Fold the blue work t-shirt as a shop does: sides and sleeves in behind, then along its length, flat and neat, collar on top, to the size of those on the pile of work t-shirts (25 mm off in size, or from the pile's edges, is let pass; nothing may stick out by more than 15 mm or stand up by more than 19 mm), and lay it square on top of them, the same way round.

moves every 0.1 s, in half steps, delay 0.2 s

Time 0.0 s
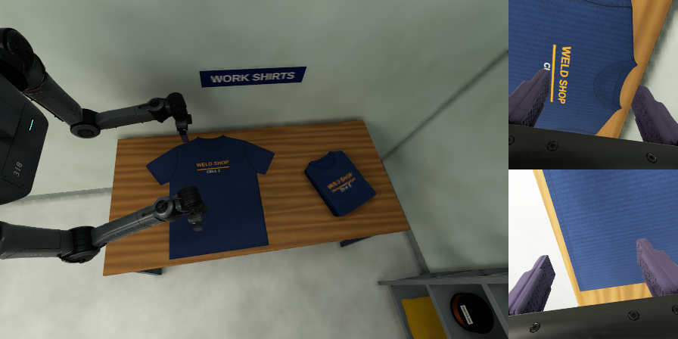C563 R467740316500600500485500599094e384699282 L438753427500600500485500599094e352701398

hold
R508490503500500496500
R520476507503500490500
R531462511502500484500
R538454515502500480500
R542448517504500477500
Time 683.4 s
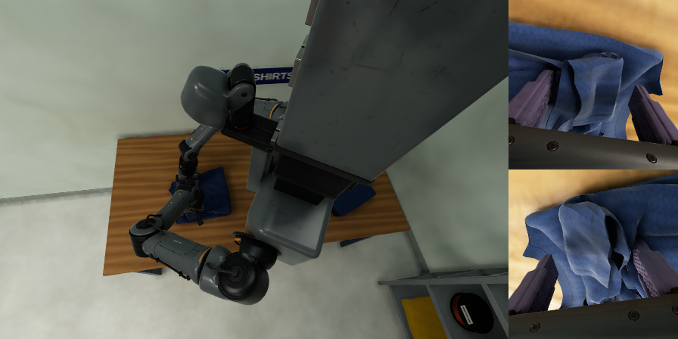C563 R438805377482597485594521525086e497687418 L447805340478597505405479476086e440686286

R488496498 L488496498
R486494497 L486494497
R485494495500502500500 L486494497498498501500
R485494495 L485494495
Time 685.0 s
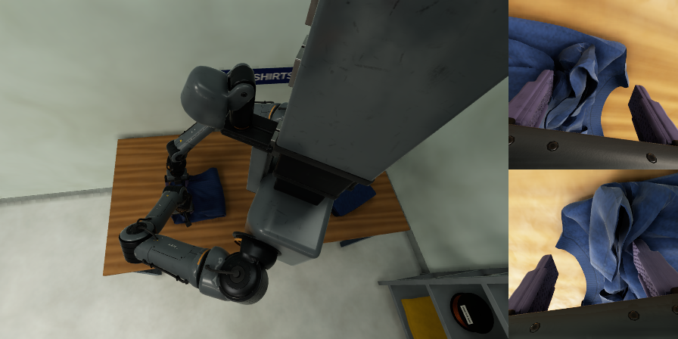C563 R424800374482597485595521524086e490686409 L434800337477597504405479475086e435681281

R493498499
L497500499
hold
hold
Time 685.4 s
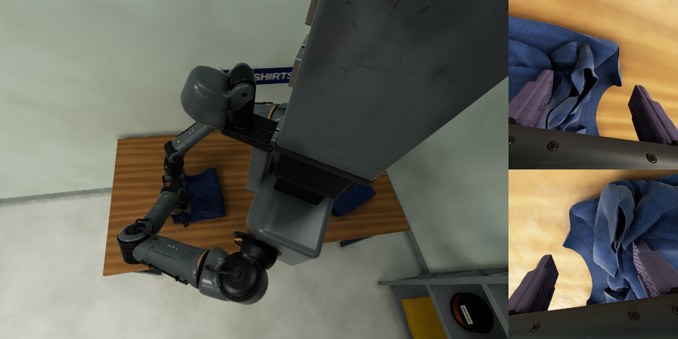C563 R423800373482597485595521524086e489686408 L432800336477597504405479475086e435680281

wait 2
R503494501 L504492500
R507486501 L508486503
R510480503500498500500 L508482503502500499500
R508478503 L508480503502500499503
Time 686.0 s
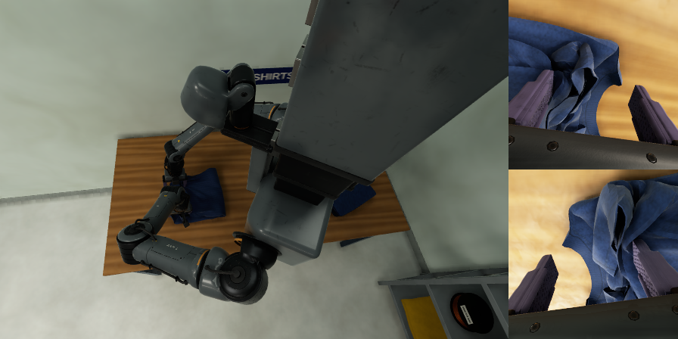C563 R423798373482597485595521524086e489685409 L433798336477597504405479475086e435680281

R504478500500500496500e493480505 L504478500501500497500
R504480500503500490495 L503478501501500493495
R499478498503500490500 L503478501503500490500
R502478499503500490489 L503478501504500490485
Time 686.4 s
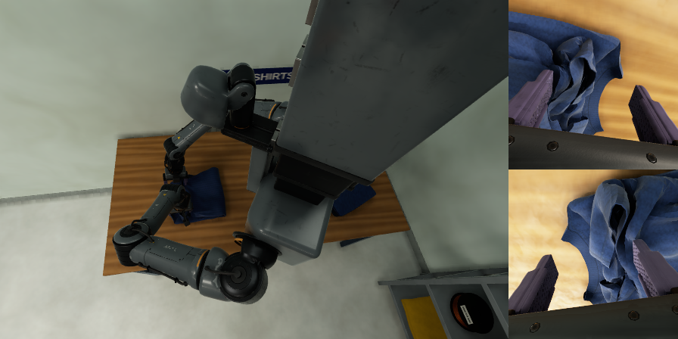C563 R425794374485598486595518525086e488681411 L434793337480598505405482475089e433677278

R503478501503500490500 L503478501504502490500
R502478499502500488488 L500478500503502490493
R500480500502500488500 L500480500503500490500
R500482500503500490492 L503482501502500488492
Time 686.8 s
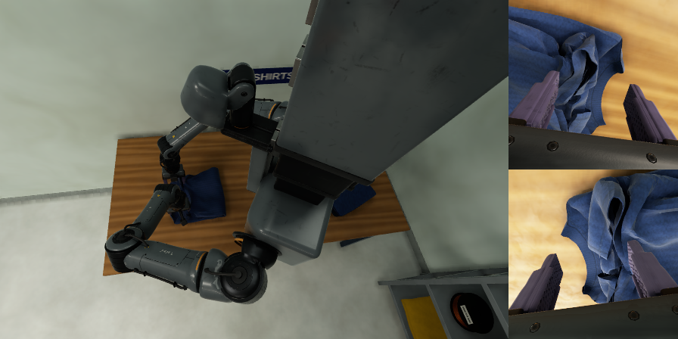C563 R425789374493599487596510525067e486678409 L435789337487599508404490475068e431674274

R500484500503500490500 L499484498503500490500e493484494
R500486500503500490494 L497486499501500493494e494486492
R497490499501500493500 L497490499501500493500e496494491
R500492500502500495500 L500492500501500493500
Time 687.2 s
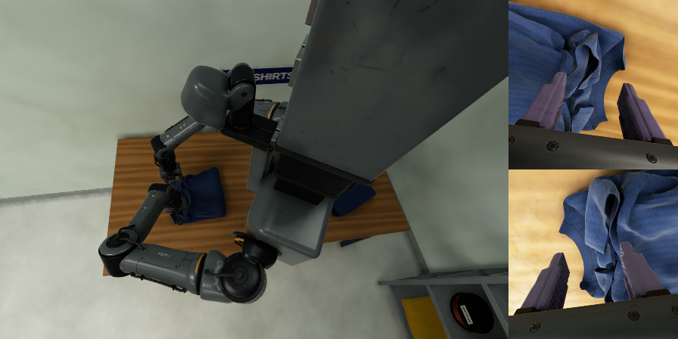C563 R425785374500599489597503525053e483676405 L435785337494599510403497475054e430671272

R500496500
hold
L500500500
hold
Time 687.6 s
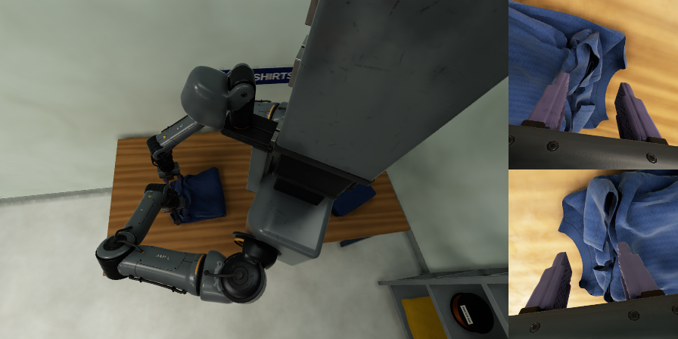C563 R425784374502599490597500525053e482675403 L434784337497599510403500475054e429670271

hold
R501506502 L501506502
R503514503500500500503 L502514504500500500503
R506520504 L503520503
R506524504499500498496 L502522504
R504526505 L502524506
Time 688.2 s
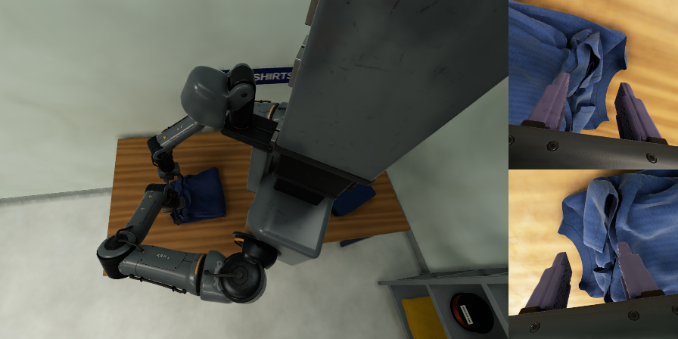C563 R425786374502599490597500525053e482677402 L435786337497599510403500475054e430672272

R504526505500500500492 L502526506500500500503
R504526505 L504526505500498500494
R504526505 L504526505
R504524505 L502524506
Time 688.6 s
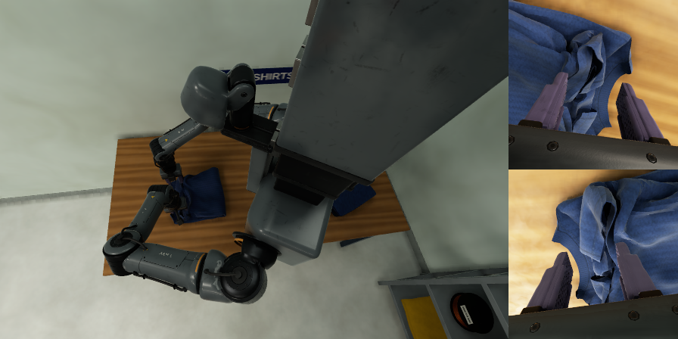C563 R426792375503599490597499525049e483681400 L435791339497599510403500475057e431676274

R505524507 L502522506500500500504
R504522505 L502520504
R503516503500500500503 L503516501
R502508499 L501508502
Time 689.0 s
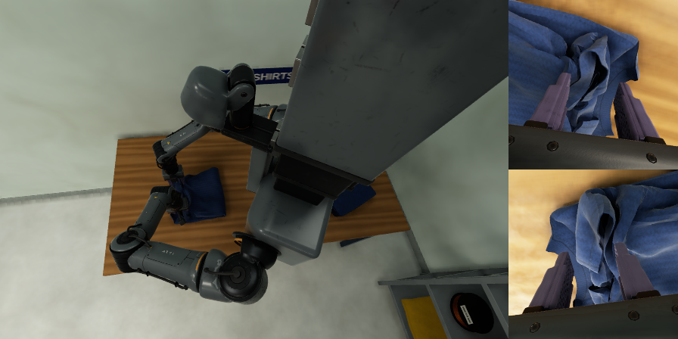C563 R427797376503599490597499525049e483684398 L436796340497599510403500474051e433680276

L501502502
hold
R500500500500500500503
R500500500500500500495
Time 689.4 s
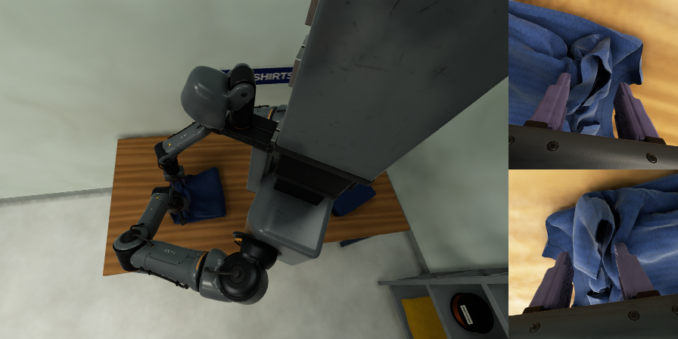C563 R428799376503599490597499525050e483685397 L436798340497599510403500474051e434680276

hold
hold
hold
hold
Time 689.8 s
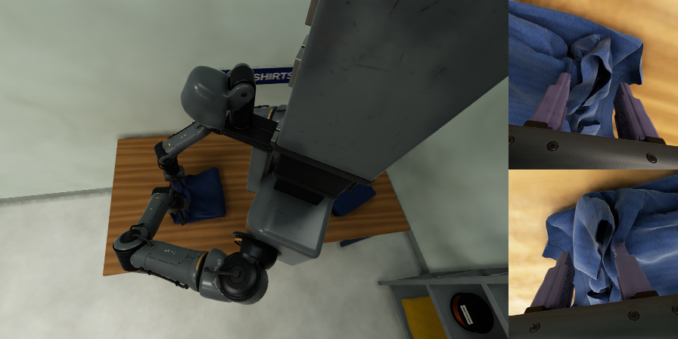C563 R428799376503599490597499525047e483685397 L436798340497599510403500474051e434680276

hold
R498498496 L496500502
R497498493501500502503 L494500502500502500500
R495498489 L494500502e500494506
R496498491 L496502502e500494506
R496500491 L498504501
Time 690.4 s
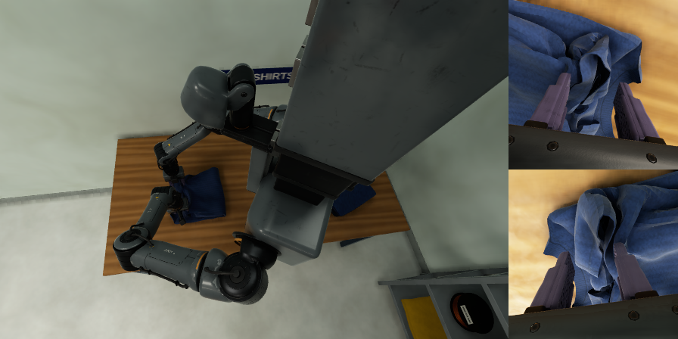C563 R427798375503599490597500525047e483684397 L435798340497599510403500475051e434680277

L501508497
R501506497 L502512499
R502512499 L503516501
R502516499 L504514500
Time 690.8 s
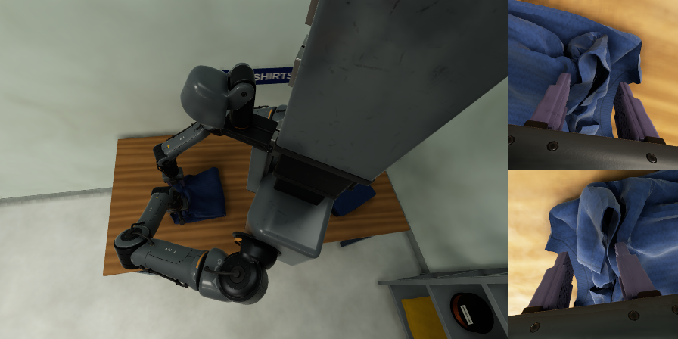C563 R427799374503599490597500525050e483685395 L435800340497599510403500475051e434681278

R503516501 L504514500
R503516501 L503512501
R503516501 L503512501
R502512499 L503510501
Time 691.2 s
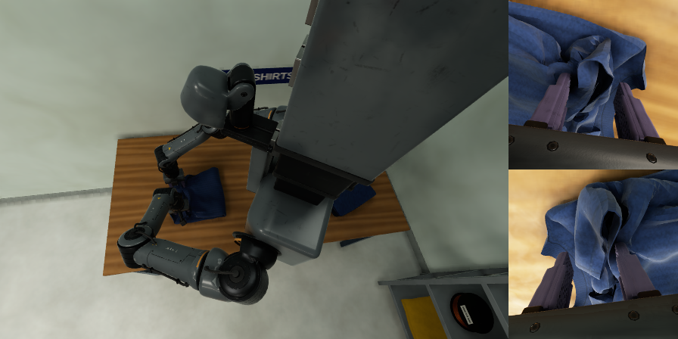C563 R427802374503599490597500525050e483687393 L436803340497599510403500475051e435683279

R503510501 L503510501
R503510501 L503508501
R503508501 L503506501
R502504499 L502504499
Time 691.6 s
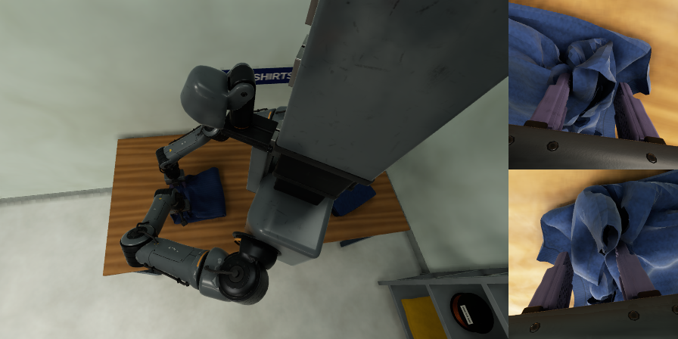C563 R428805374503599490597500525050e484689391 L436805341497599510403500475051e436684279

R500502500
hold
hold
hold
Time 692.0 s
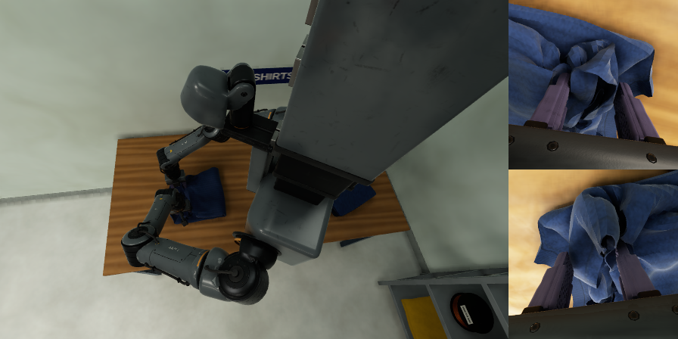C563 R428805374503599490597500525050e484690390 L437805341497599510403500475051e437685279

hold
R500502500500500500494 L500502500500500500492
R500502500500500500486 L499504498500500500485
R503502501 L502502499
R505500502500500500479 L504500500500500500478
R505500502 L505500502
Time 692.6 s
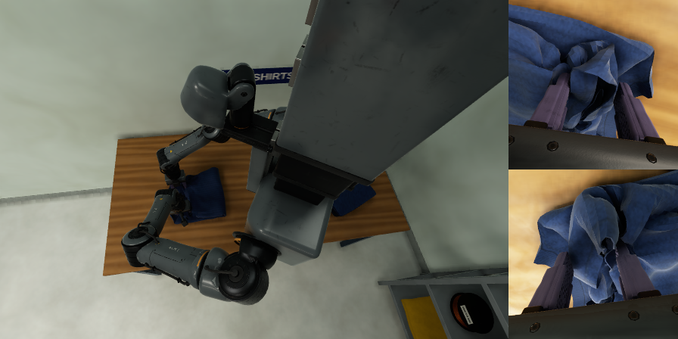C563 R428806374503599490597500525047e484690390 L437806340498599510403500475044e437685279

R505500502500500500490 L505500502500500500490
R506500500 L507500501500500500490
R507500501500500500490 L507500501500500500494
R505500502500500500490 L507500501
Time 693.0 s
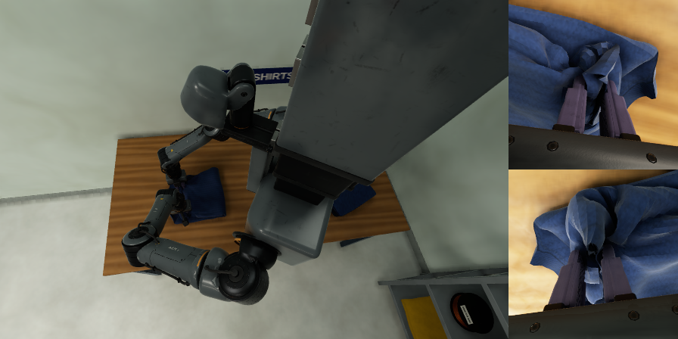C563 R429806374503599490597500525023e484689393 L438806341498599510403500475019e437685279

R505500502500500500496 L505500502500500500494
R507500501 L505502502
R507502501500500500495 L507502501
R507502501 L507500501
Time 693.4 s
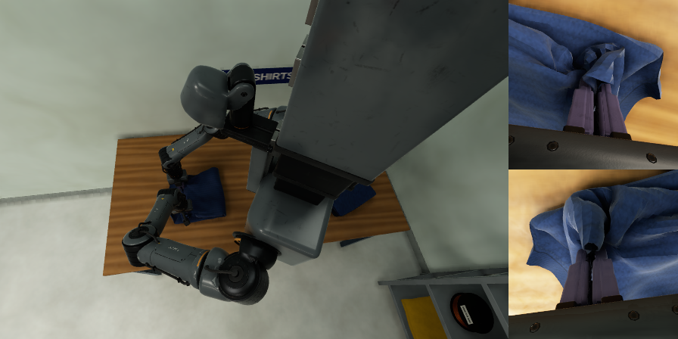C563 R431806375503599490597500525008e485689395 L439806341498599510403500475008e437686280

R507500501 L506500500
R505500502 L505500502
R505500502 L505500502
R504500500 L504500500
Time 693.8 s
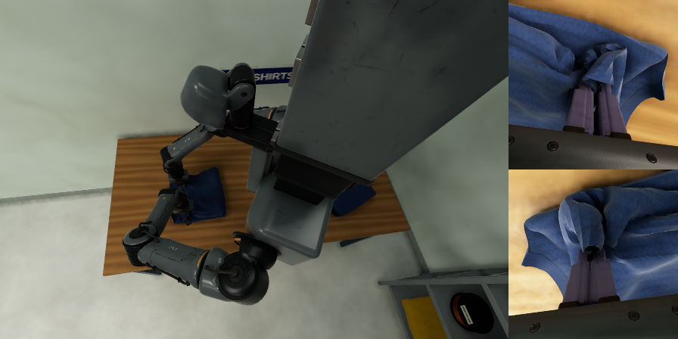C563 R432806375502599490597500525004e485689397 L441806342498599510403500475008e437686280

hold
hold
hold
hold
hold
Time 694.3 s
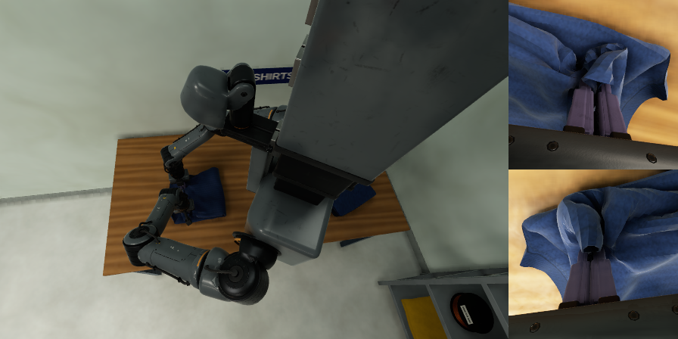C563 R432806375503599490597500525004e486689398 L441806342498599510403500475008e437686280

hold
L502502499
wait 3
R502494499 L500494500
R502486499 L503486501
R501478502 L501478502
R503474501 L501474502e490482497
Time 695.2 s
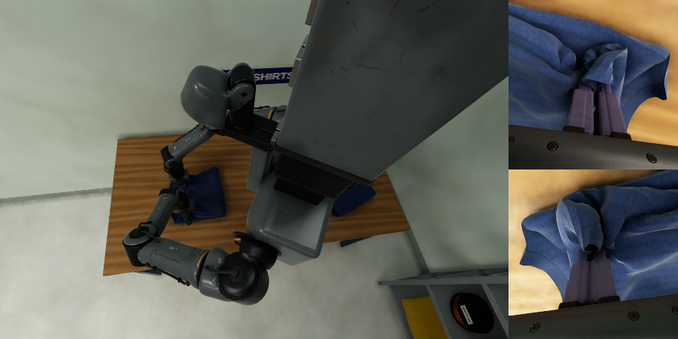C563 R433804375502599490597500525004e486688399 L441804342498599510403500475008e437685279

R502472499 L501472502e490478502
R503472501 L503472501
R502470499e498474520 L503470501
R503470501 L503468501
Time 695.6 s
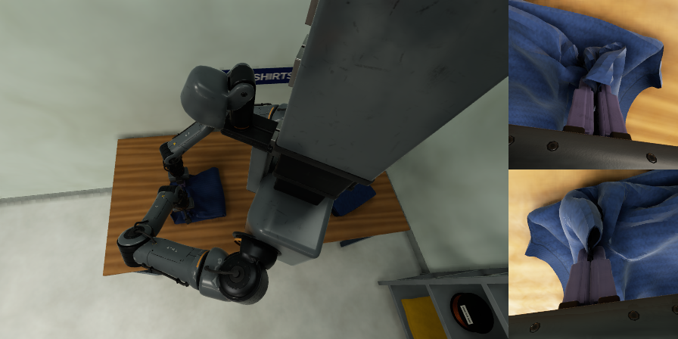C563 R433798375502599490597500525004e486684404 L442798342498599510403500475008e435681279

R503468501 L503468501
R504468500 L504468500
R504468500 L504468500
R504470500 L503470501
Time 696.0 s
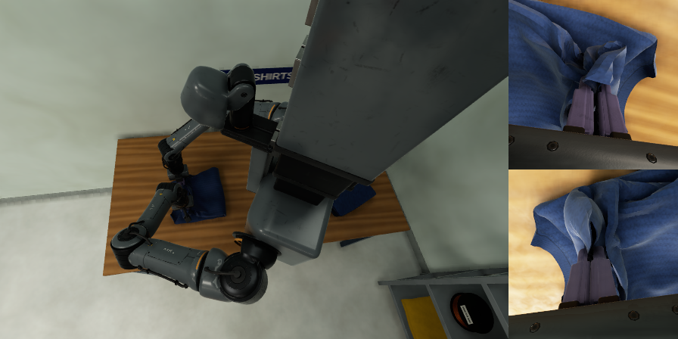C563 R434791375502599490597500525004e486679409 L442791342497599510403500475008e433677277

R503472501 L503474501
R503476501 L503476501
R503480501 L503478501
R503482501 L503482501e497484503
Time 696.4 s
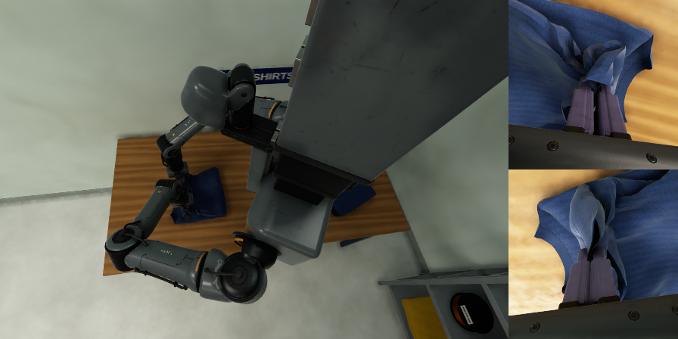C563 R435785376502599490597500525004e487675413 L443785342497599510403500475008e431674276

L502490499
R500496500 L500496500
hold
hold
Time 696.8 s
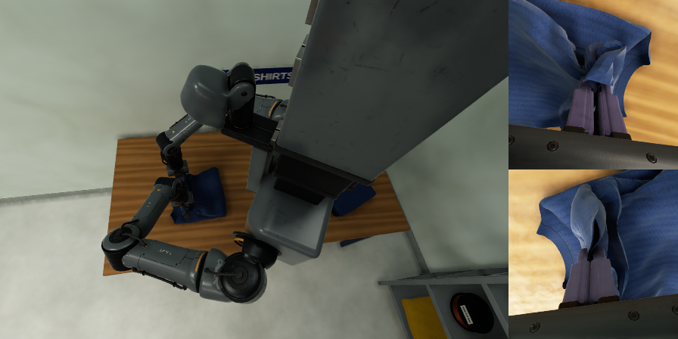C563 R435783376503599490597500525004e487673414 L443783342498599510403500475008e431671276

hold
hold
hold
L500500500500500500507
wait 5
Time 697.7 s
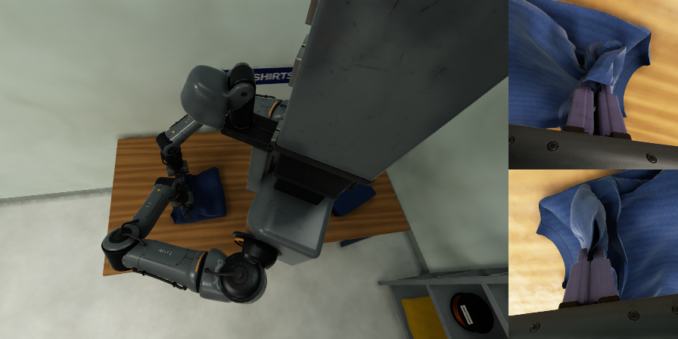C563 R435783376503599490597500525004e487673414 L443783342498599510403500475015e431671276

L500500500500500500511
hold
hold
hold
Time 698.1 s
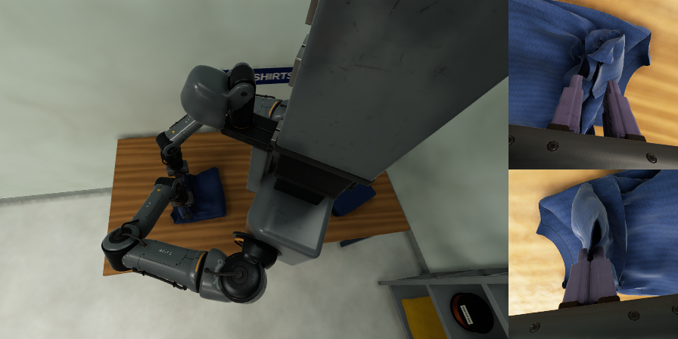C563 R435783376503599490597500525004e487673414 L443783342498599510403500475026e431671276

L500500500500500500509
hold
hold
hold
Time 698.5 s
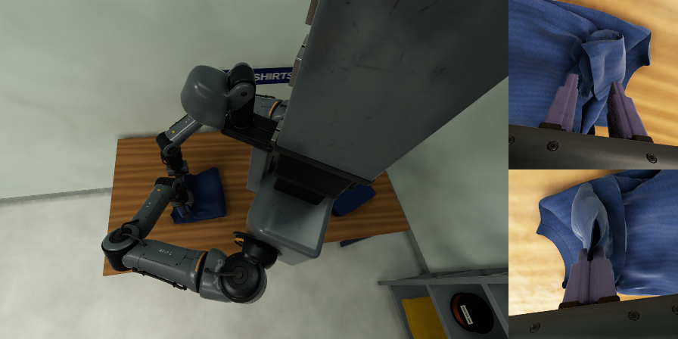C563 R435783376503599490597500525004e487673414 L443783342498599510403500475035e431671276

L500500500500500500504
hold
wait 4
L499506503498500501506
L499512507498500501513
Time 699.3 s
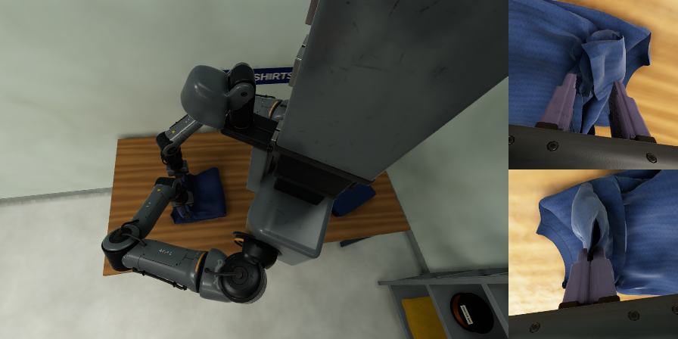C563 R435783376503599490597500525004e487673414 L443783342498599510403500475039e431671276

L497518510
L497520508500500500517
L496522506
L497522503
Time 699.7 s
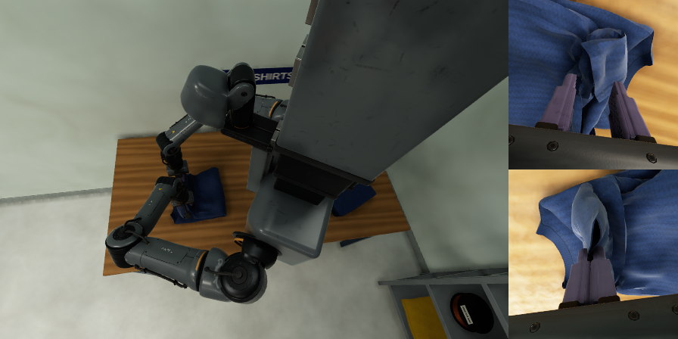C563 R435783376503599490597500525004e487673414 L443786344497600509403500475050e432674278

L496524502
L496526502
L500526500
L500526500
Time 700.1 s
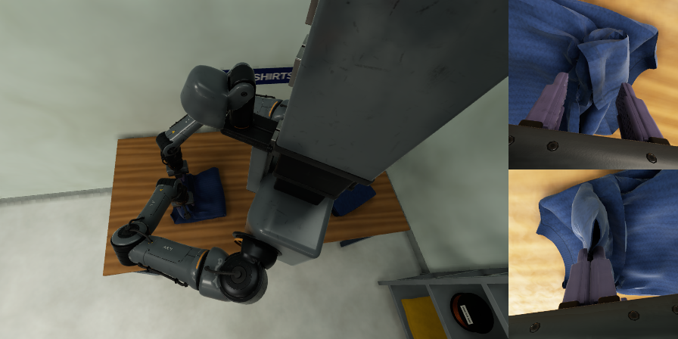C563 R435783376503599490597500525004e487673414 L442792344497600509403500475056e434677280

L498524501
L498522501
L498518501
L500516500
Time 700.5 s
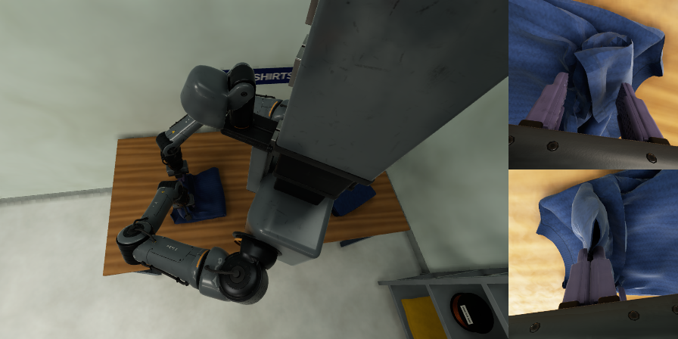C563 R435783376503599490597500525004e487673414 L442797345497600509403500475056e435681281

hold
hold
hold
hold
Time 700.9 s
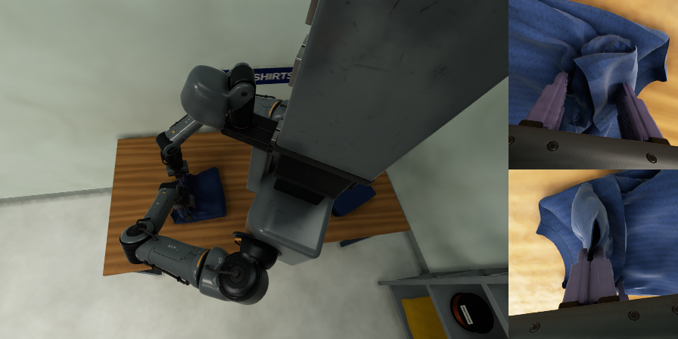C563 R435783376503599490597500525004e487673414 L442799345497600509403500475056e436682281

hold
L499502498503498501491
L499502498503498501481
hold
R500500500 L501500502500500500472
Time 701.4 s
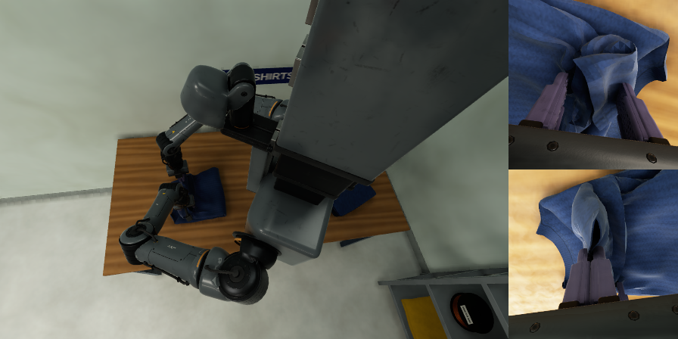C563 R435783376503599490597500525004e487673414 L442799344497599510403500474056e436683280

L503500501e499494507
L504500500500500500463
hold
L503500501500500500460
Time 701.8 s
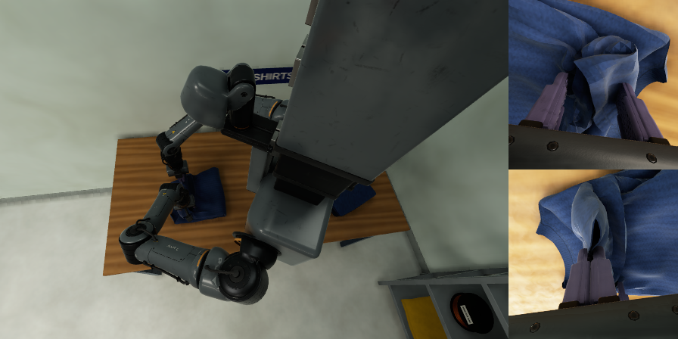C563 R435783376503599490597500525004e487674414 L442799344497599510403499474056e436682281

L503500501500500500460
L504500500500500500490
L504500500500500500490
L503500501500500500494
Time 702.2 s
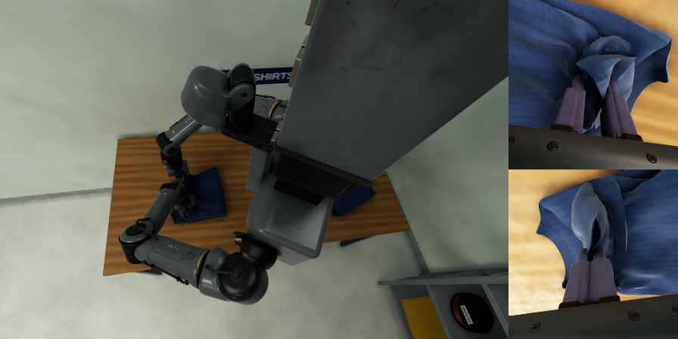C563 R435783376503599490597500525004e487674414 L443799345497599510403499474011e436682281

L503500501499500498494
L503500501499500498494
L503500501500500500494
hold
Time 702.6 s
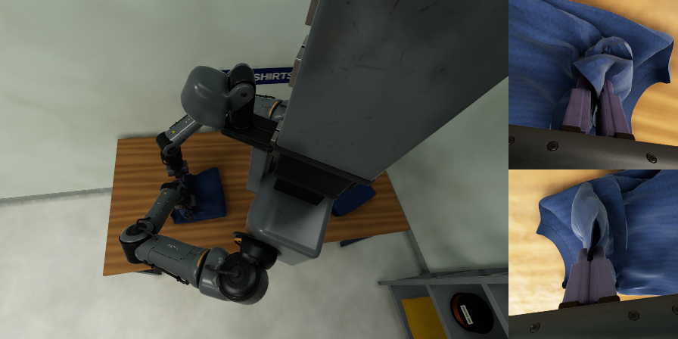C563 R435783376503599490597500525004e487674414 L443799345497599510403500474007e436682281

hold
hold
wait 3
R500496500 L501490497
R501492502 L500482496
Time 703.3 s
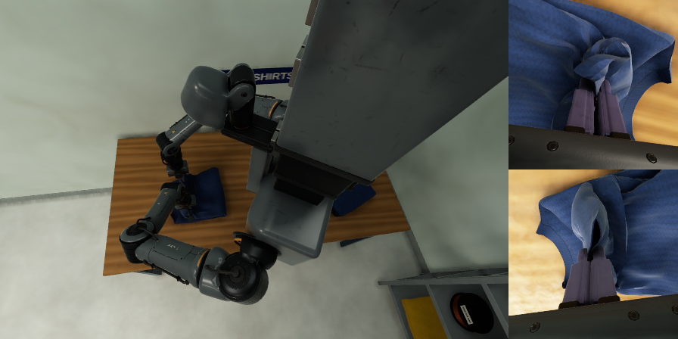C563 R435783376503599490597500525004e487674414 L444799345497599510403500474007e436682281

R501488502 L500476494
R502486504 L501474491500502500500
R502484504 L501470491
R502482504 L501468493
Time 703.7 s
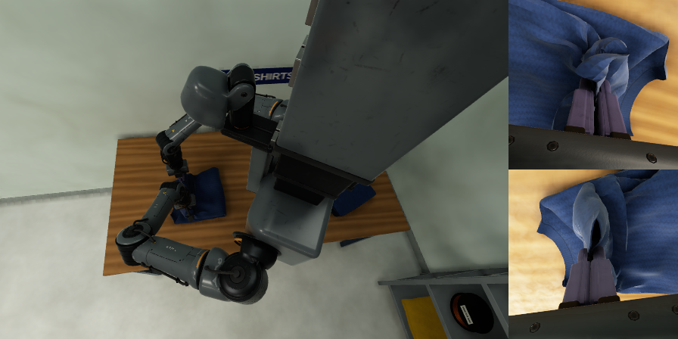C563 R435780376503599490597500525004e487672415 L444794343497599510403500475007e434679279

R503480503 L501466493
R503480501 L502464495
R503482503 L503464497e491474493
R505482502 L503462497e491474495
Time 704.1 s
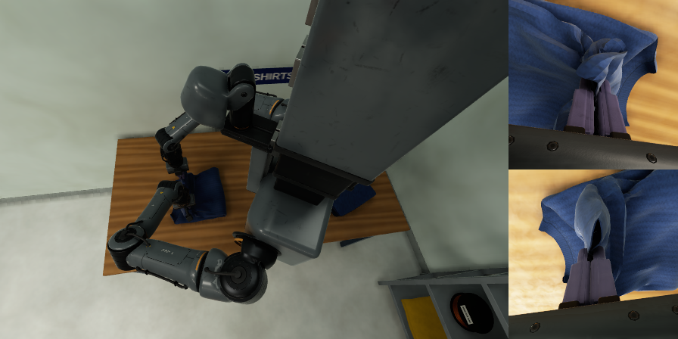C563 R436776377502599490597500525004e488670417 L445787342497599511403500475007e432675276

R505480502 L504462498e491474495
R507480501 L504462500
R508482503 L508464503
R508482503 L510464503
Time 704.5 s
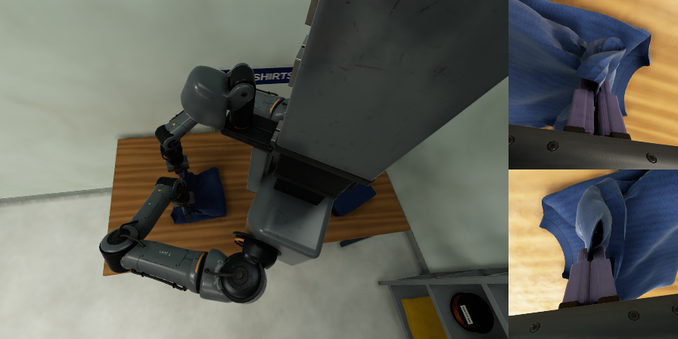C563 R437772377502599490597500525004e489667420 L445778342497599511403500475007e430669275

R509482501 L512466502
R509482501 L510466503
R508486503 L510470503
R507488501 L510474503
